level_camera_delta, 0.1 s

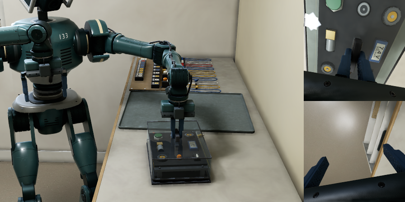R -343 503 1319, 0 100 0, 94 0 35, 110. L 87 661 1355, -1 100 1, 100 1 7, 14. Base. Camera 772, 0 37 93, 100 0 0

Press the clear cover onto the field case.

R500500500 L500504500500500500486 B500500500
